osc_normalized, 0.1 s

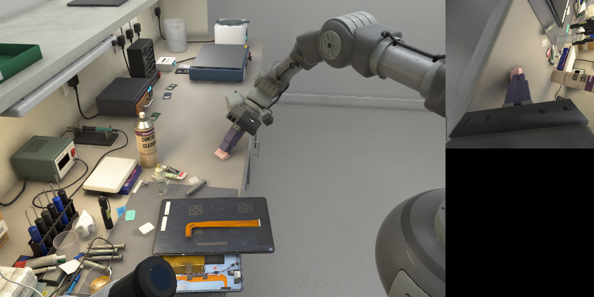R 93 -632 773, 71 -1 -71, 71 -2 71, 2. Camera 610 59 1348, -49 -67 -56, -80 60 -1

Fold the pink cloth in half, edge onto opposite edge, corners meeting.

[0.005, -0.001, 0.007, 0.000, 0.000, 0.000, 0.73]
